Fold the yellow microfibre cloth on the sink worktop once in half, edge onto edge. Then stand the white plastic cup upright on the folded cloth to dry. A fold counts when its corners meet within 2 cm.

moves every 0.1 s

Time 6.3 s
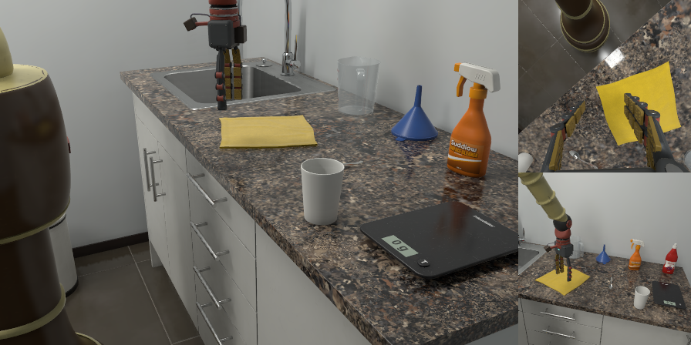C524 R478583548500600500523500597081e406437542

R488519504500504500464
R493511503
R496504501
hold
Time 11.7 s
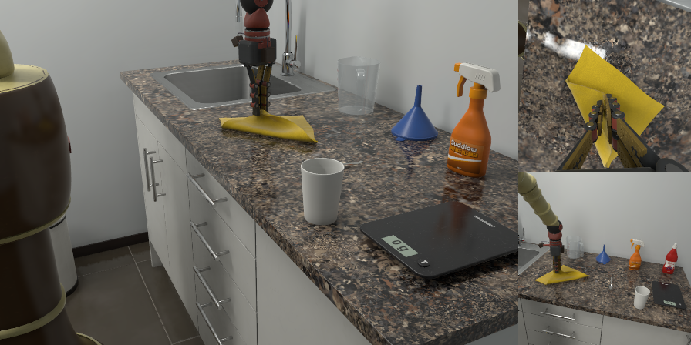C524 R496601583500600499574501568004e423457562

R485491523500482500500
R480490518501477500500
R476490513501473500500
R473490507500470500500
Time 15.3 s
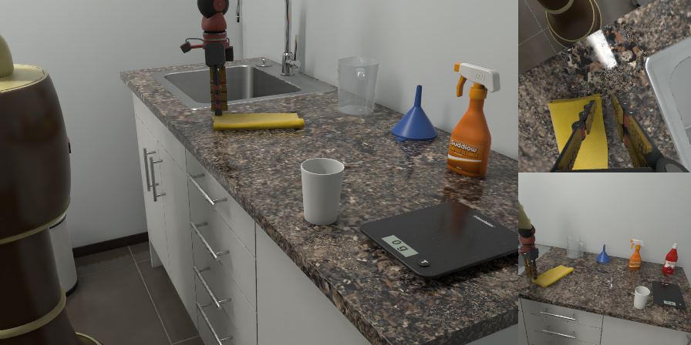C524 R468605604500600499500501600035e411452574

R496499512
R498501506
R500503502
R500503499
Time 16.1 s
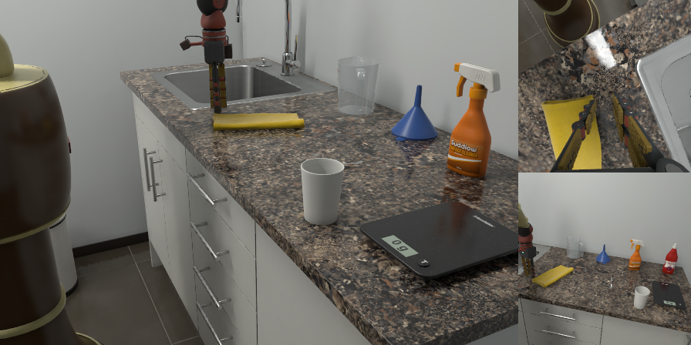C524 R468603608500600499500501600035e410452576

R504464498500498500540
R516462490500498500540
R528464480500498500540
R537469473500498501540
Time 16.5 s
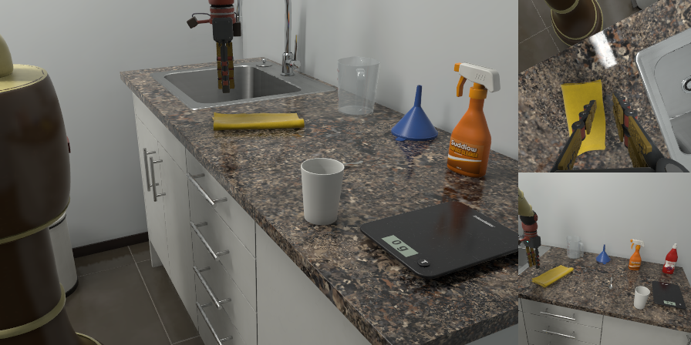C524 R476587603501600500497500600035e407445570

R540473472500498501540
R538476473500498500540
R535477475500498499540
R529480478500499499540
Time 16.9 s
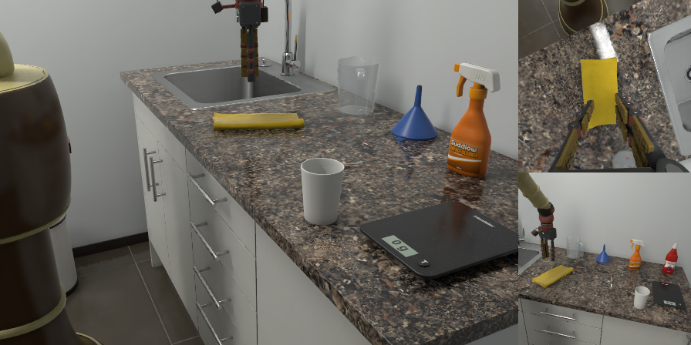C524 R493577592500600501494499600049e412444563

R522485482499499500540
R512491490499499500540
R504496497500500499540
R499499500500500499540
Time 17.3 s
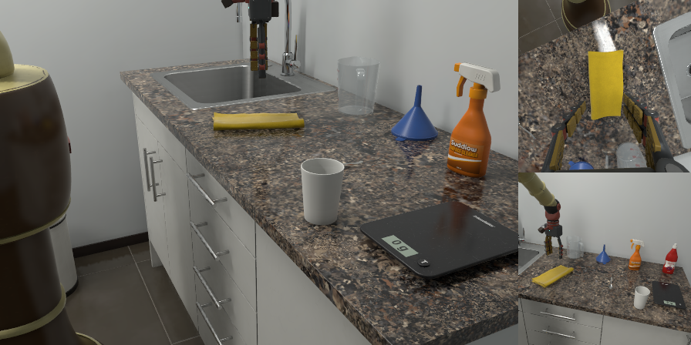C524 R498575588500600500493500600083e414445561

R498498500
hold
hold
hold
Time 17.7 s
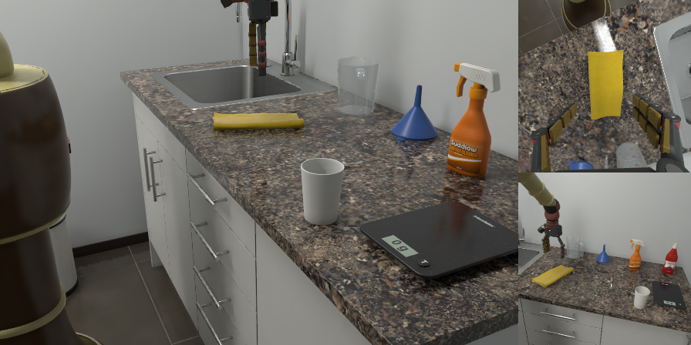C524 R498575588500600500493500600111e414445561

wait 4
R498498500
hold
hold
hold
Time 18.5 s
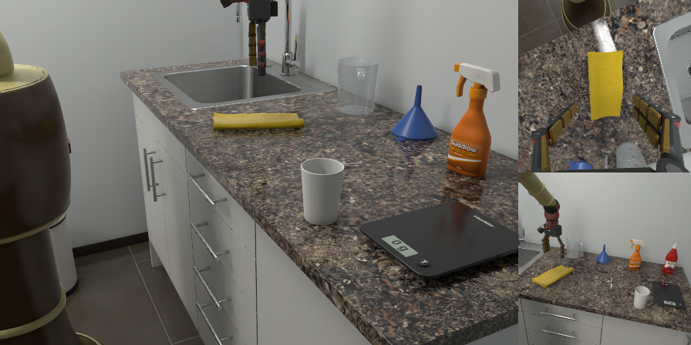C524 R497575588500600500493500600111e414445561

R502499485500500500505
R505500470
R508500457
R509500450
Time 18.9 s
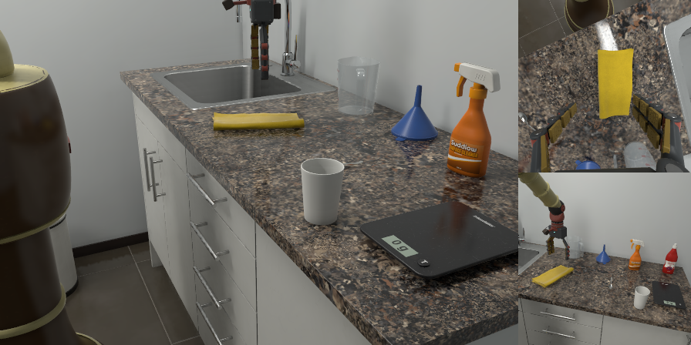C524 R500575578500600500493500600114e415445556

R509500447
R509500447499500500497
R510500447
R510501448
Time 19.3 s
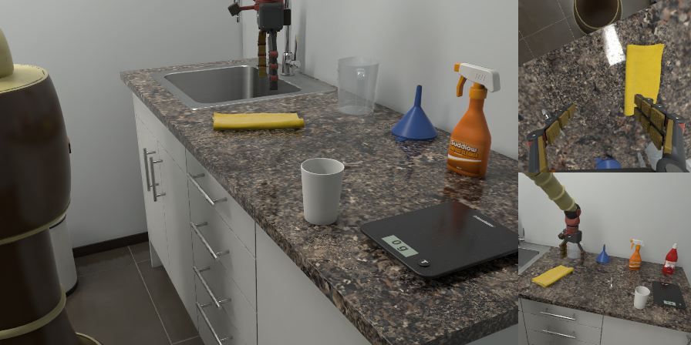C524 R504576554500600500493500600116e418445545

R509501448
R508500448
R509500448
R509500449
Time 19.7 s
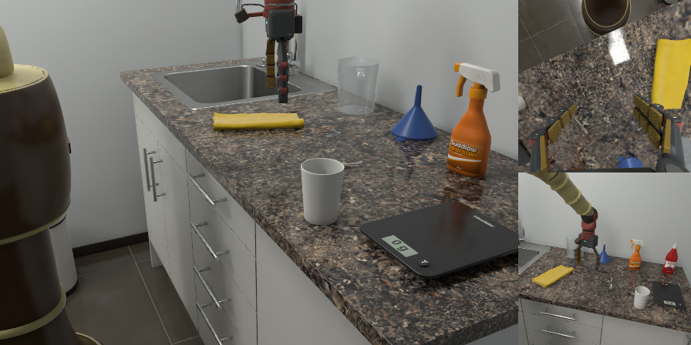C524 R509577531500600501493499600113e421448534

R509501449
R509500449
R509500449
R509499449
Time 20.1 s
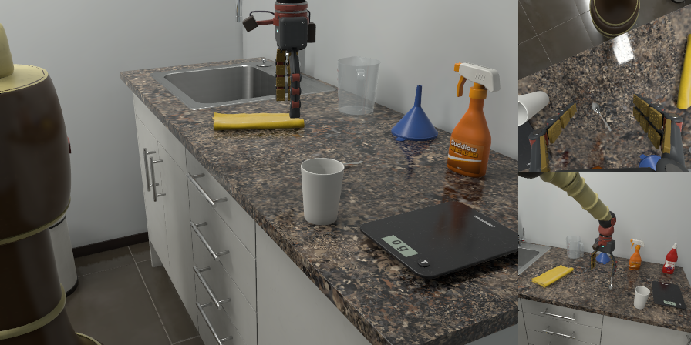C524 R512578511500600501493499600113e424453522

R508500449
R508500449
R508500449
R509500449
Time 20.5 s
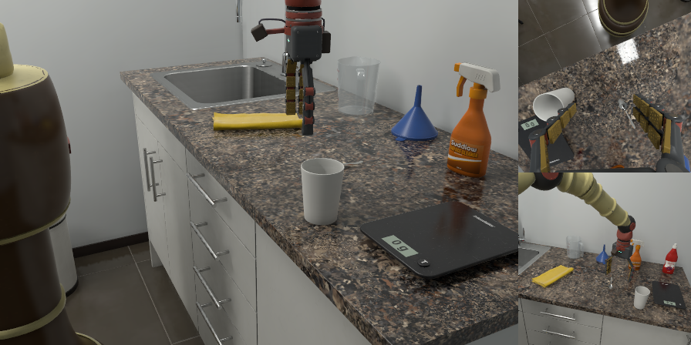C524 R517579489500600501493499600113e427459511

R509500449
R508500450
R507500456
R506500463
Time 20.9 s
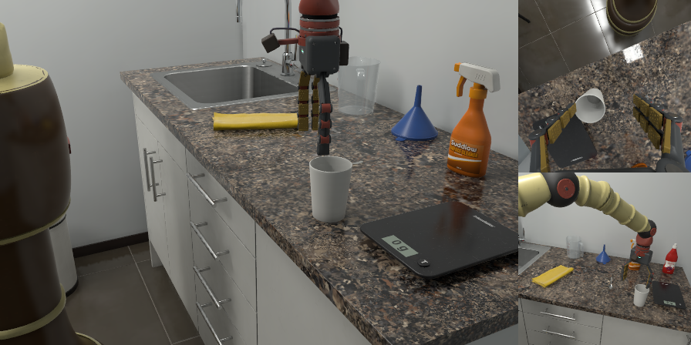C524 R521580464500600501493499600113e430469500

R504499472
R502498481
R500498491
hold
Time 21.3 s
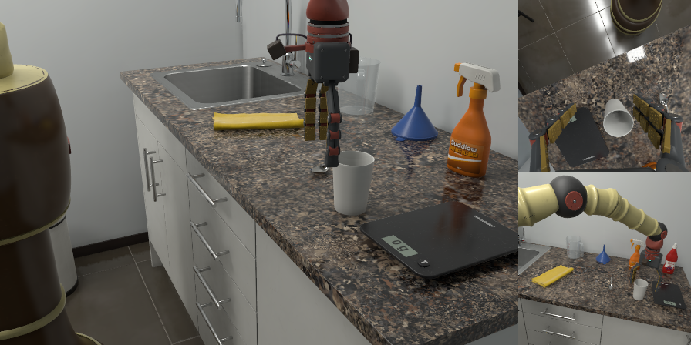C524 R523580455500600501493499600113e432474495

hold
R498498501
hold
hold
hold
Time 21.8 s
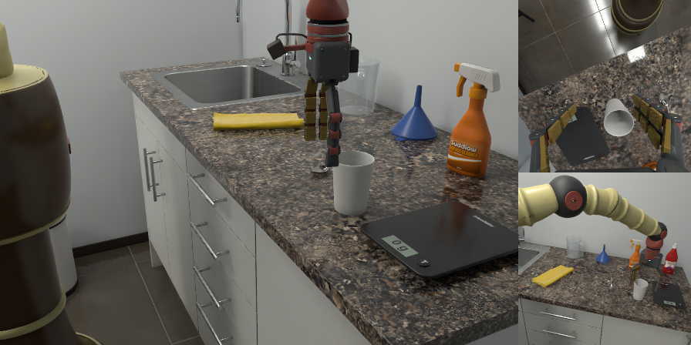C524 R523580455500600500493500600113e432474495

hold
hold
R508498508500500500496
R519498514
R525499518
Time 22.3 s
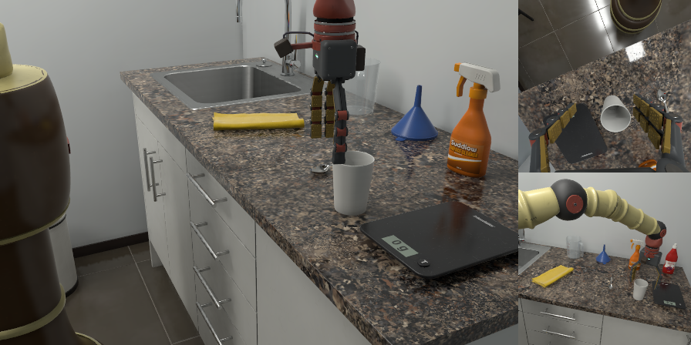C524 R528580457500600500493500600113e434478496

R525499518500500500506
R519498515
R512499510
R505507505
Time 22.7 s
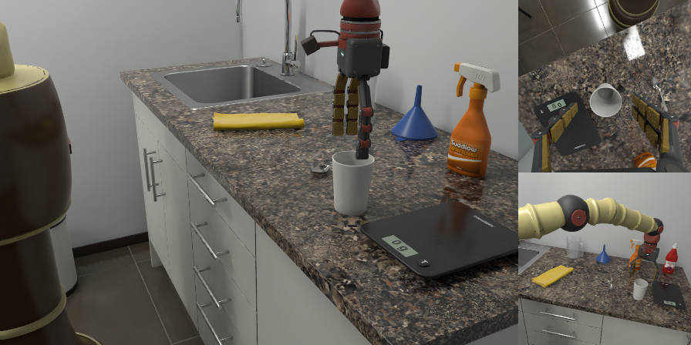C524 R537581463499600500493500600109e440488499

R500518502
R498525501
R498524501
R498519501
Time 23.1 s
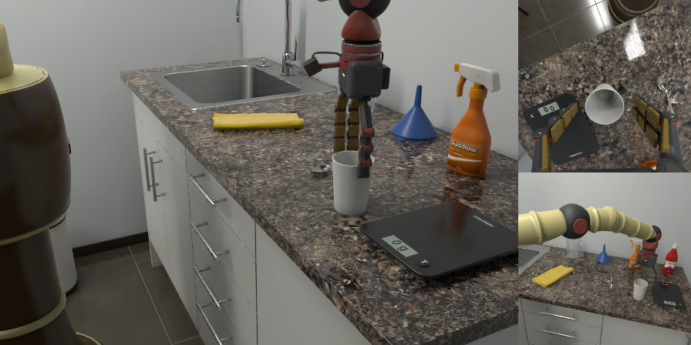C524 R538591464499600500493500600109e442495499

R498511501
R497504501
hold
R497497500
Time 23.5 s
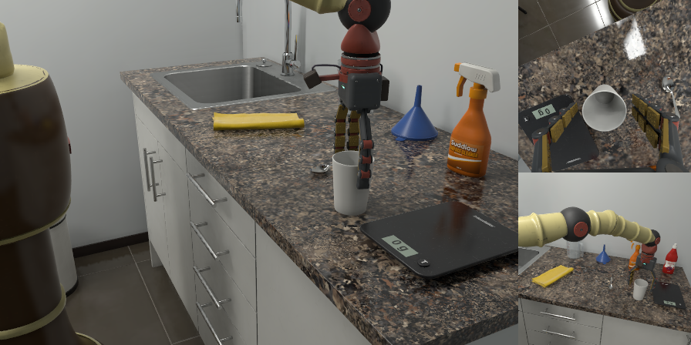C524 R538594464500600500493500600109e442496499

R497498500500500499460
R498498501500500499460
R498498501500500500460
hold
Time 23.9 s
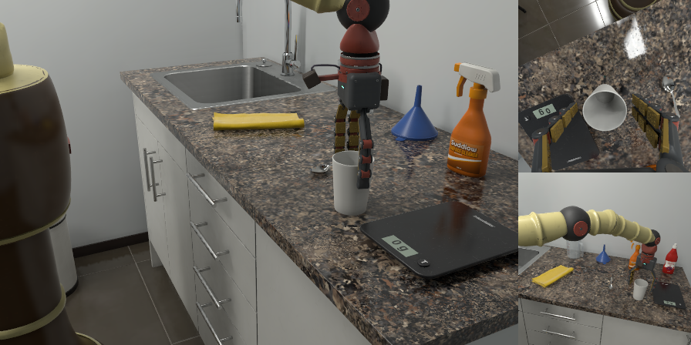C524 R538594464500600500493500600108e442496499

hold
R497497501499500500460
R497497501499500500465
hold
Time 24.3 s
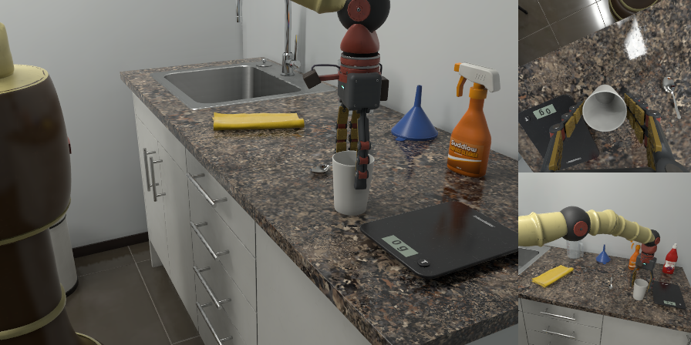C524 R538594464500600500493500600077e442496499

hold
hold
hold
hold
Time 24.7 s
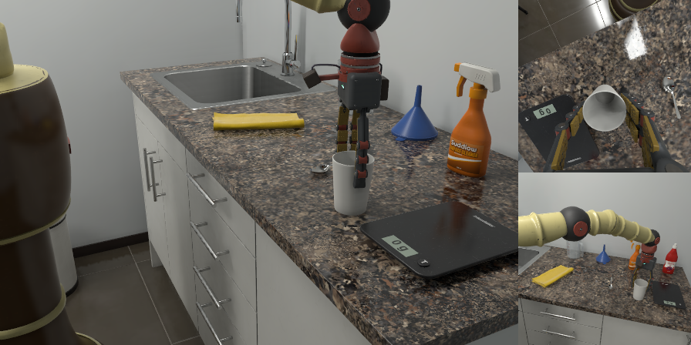C524 R538594464500600500493500600070e442496499

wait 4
R497498501
hold
hold
R496488503
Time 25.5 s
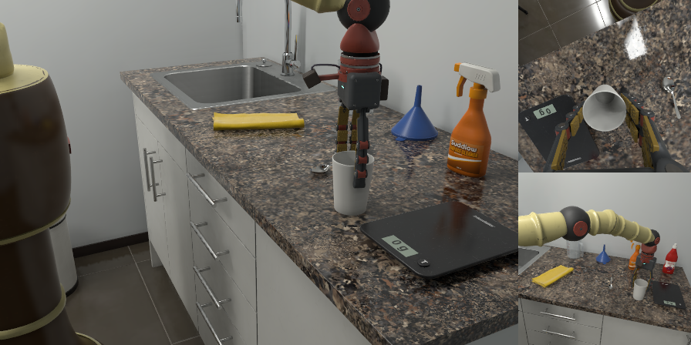C524 R538594464500600500493500600070e442496499

R495478508
R491472520
R486476533
R483484545
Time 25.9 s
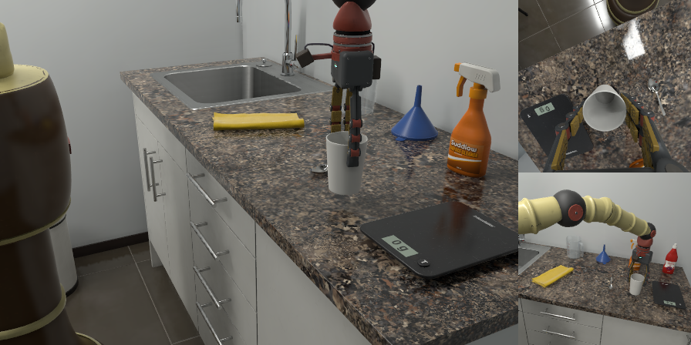C524 R536587469500600499493501600070e439482504

R482492551501500500500
R481497553
R483497549
R488498530
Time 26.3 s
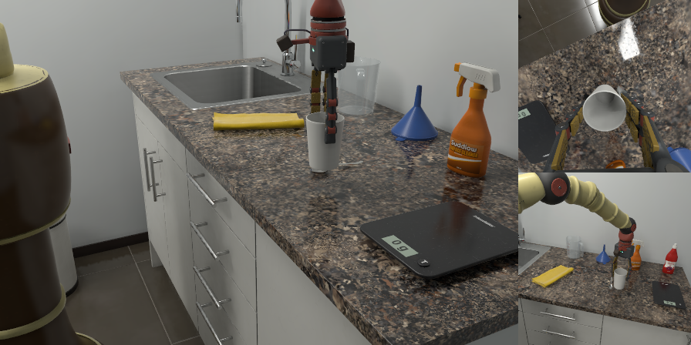C524 R529584491501600499493501600070e434468515

R495498510
hold
hold
hold
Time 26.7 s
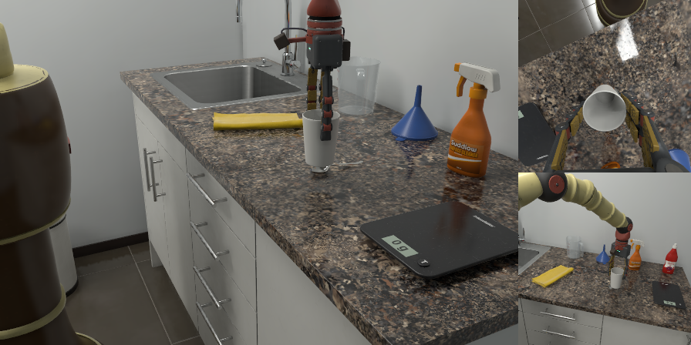C524 R527584496500600500493500600070e434467516

hold
R498496502
R498497502
hold
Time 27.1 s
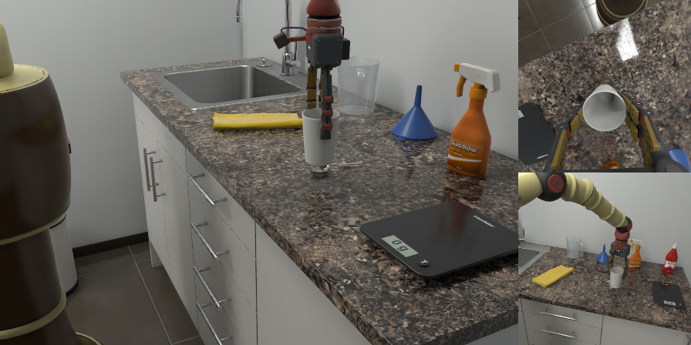C524 R527584497500600500493500600070e433467516

hold
hold
hold
R491497523
R484497546
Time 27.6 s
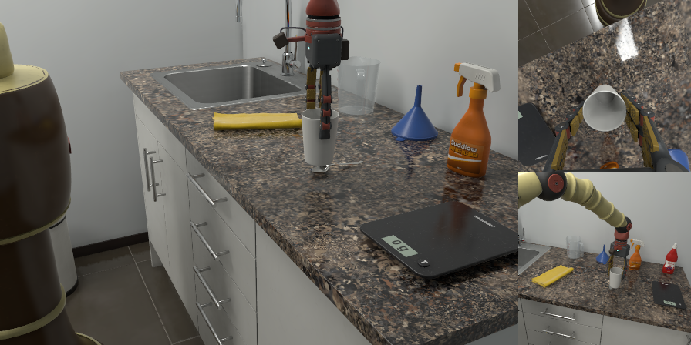C524 R526584500500600501493499600070e433465518

R480495556
R480496556
R481497553
R482498552
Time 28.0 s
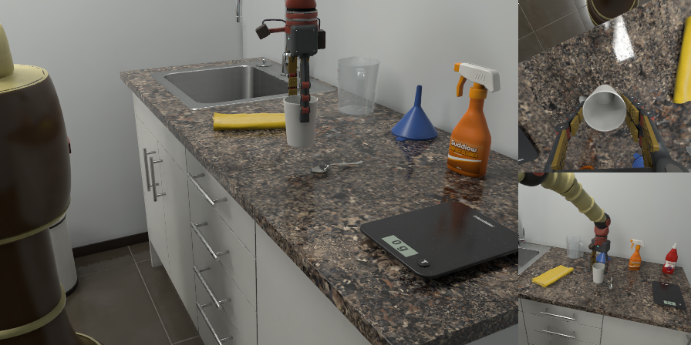C524 R518583524501600499493501600070e428457530

R481498552
R481498553
R480497554
R480497554
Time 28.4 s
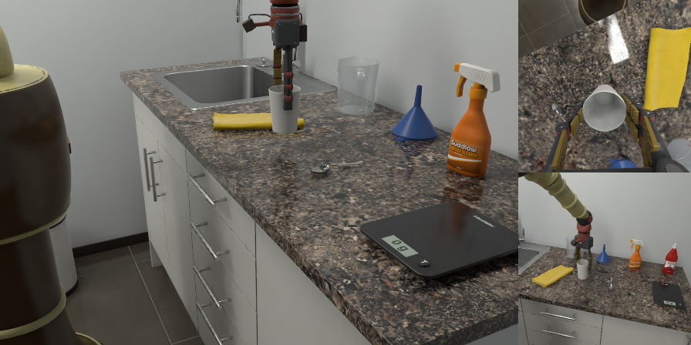C524 R511583547501600499493501600070e424452542

R481497553
R481497552
R482497553
R481498552
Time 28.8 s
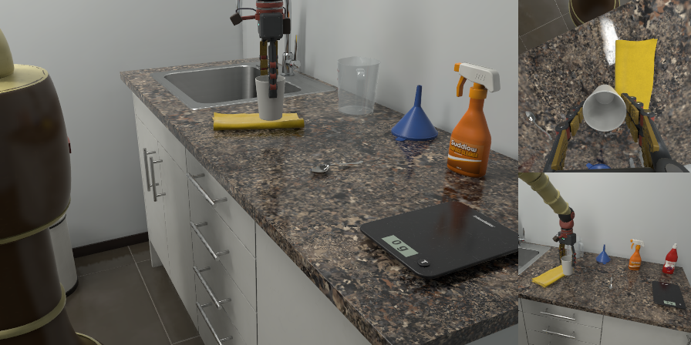C524 R504582567501600499493501600070e419450553

R483499547
R486500540
R489502530
R491504521
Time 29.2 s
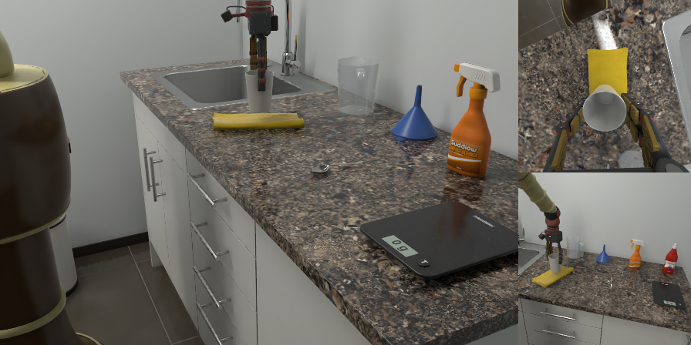C524 R497584589501600499493501600070e417450562

R495502510
R498499502
hold
hold
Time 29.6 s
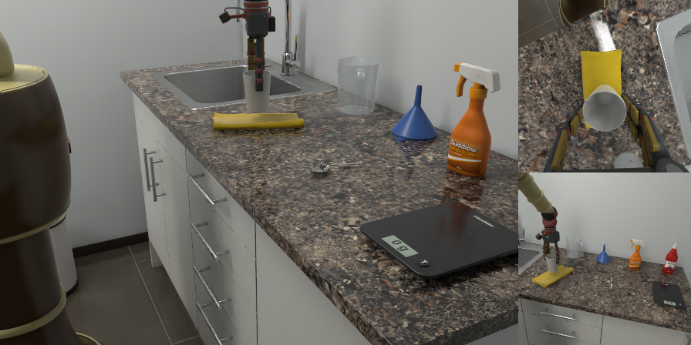C524 R496584591500600500493500600070e417450563

hold
hold
R500499499
R501499497
hold
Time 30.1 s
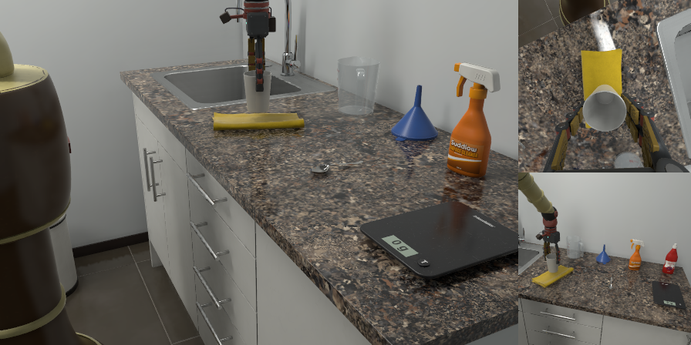C524 R496585591500600500493500600070e417450563

hold
hold
hold
R499505499
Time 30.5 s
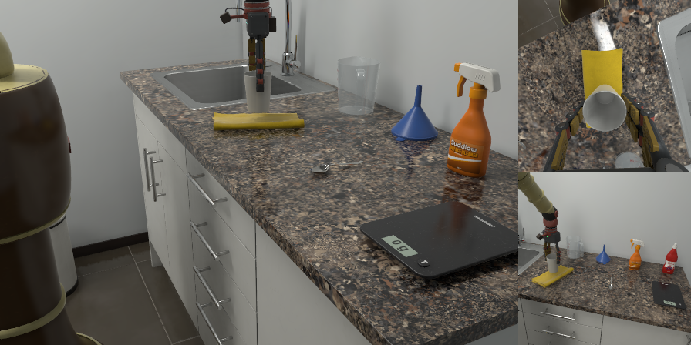C524 R497585591500600500493500600070e417450563

R499511499
R499515499
R500513499500500500525
R499509499
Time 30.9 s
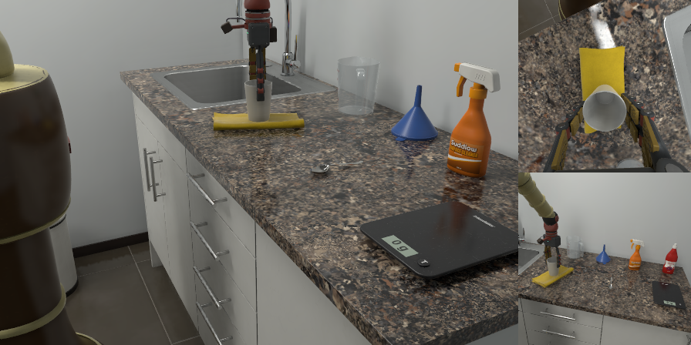C524 R497591591500600499493501600070e419454564

R498504499
R498501499
hold
hold
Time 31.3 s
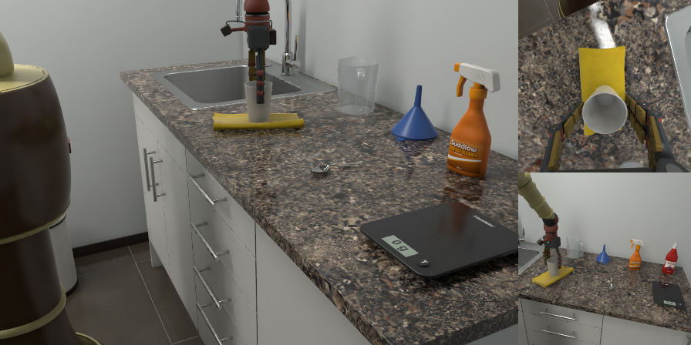C524 R496592591500600499493501600085e420455564

hold
hold
hold
R499498499501500500508
hold
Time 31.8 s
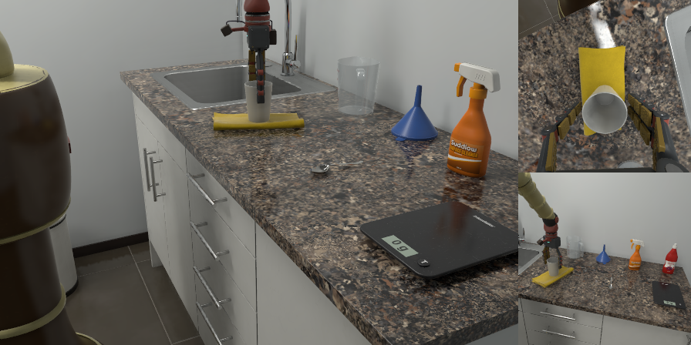C524 R497592591500600500493500600096e420455564

hold
hold
hold
hold
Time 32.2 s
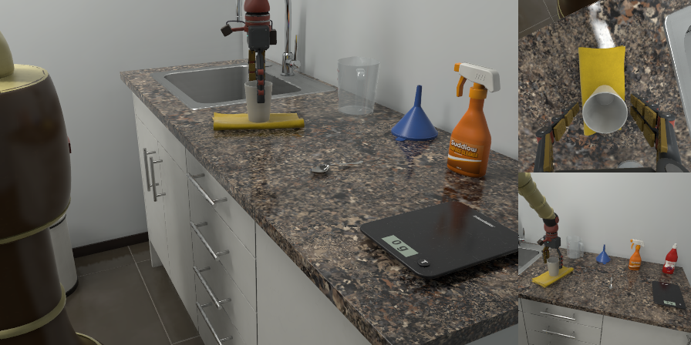C524 R497592591500600500493500600104e420454564

R499492499
R499480499
R498466499
R497455498
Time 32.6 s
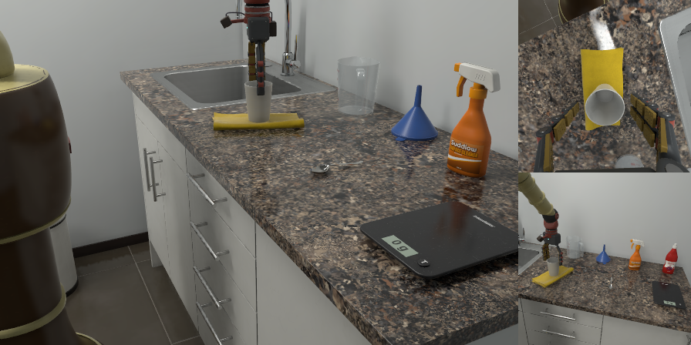C524 R496585591500600500493500600104e417450563

R495451498
R492454496
R490462495
R491469495
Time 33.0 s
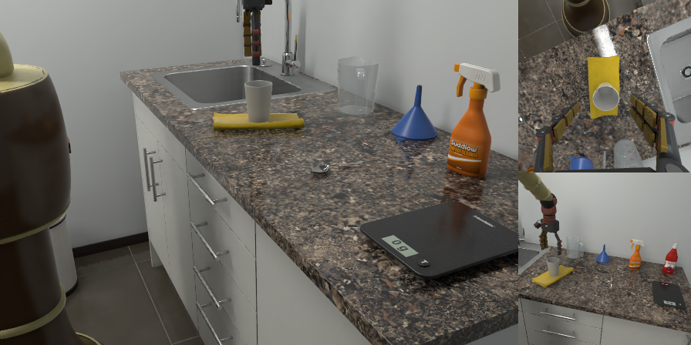C524 R494566589501600500493500600104e408440560

R493480496
R496490498
R499497499
hold
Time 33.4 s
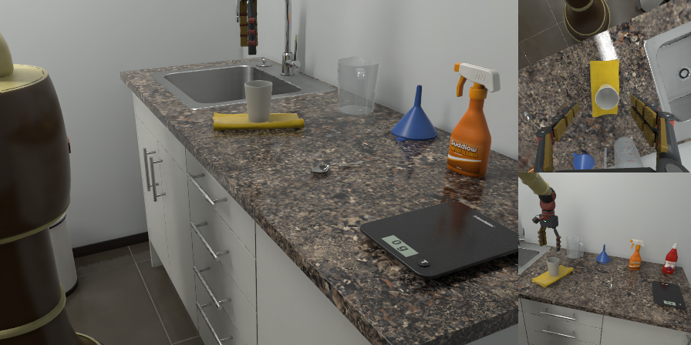C524 R492561589500600500493500600104e406437559

hold
hold
hold
hold
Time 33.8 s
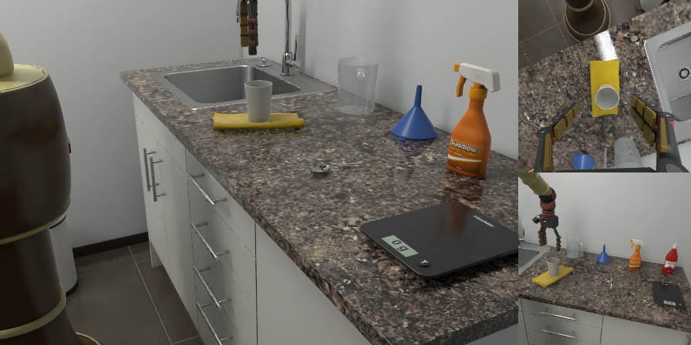C524 R492561589500600500493500600104e406437559

hold
hold
hold
hold
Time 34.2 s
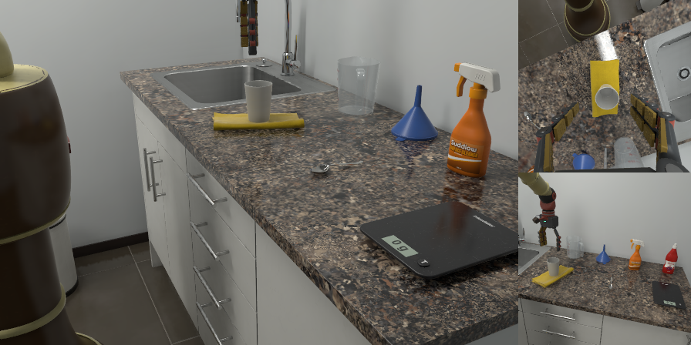C524 R492561589500600500493500600104e406437559

hold
hold
hold
hold
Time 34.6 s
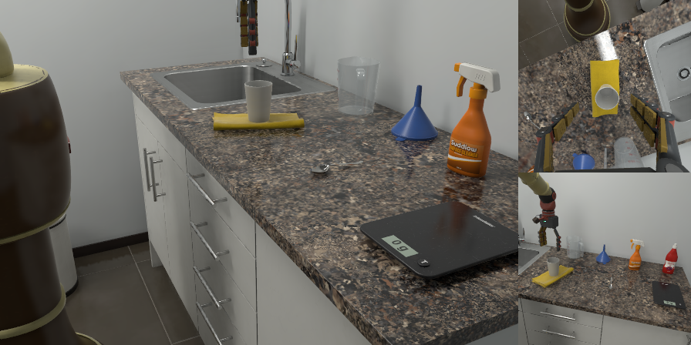C524 R492561589500600500493500600104e406437559

done
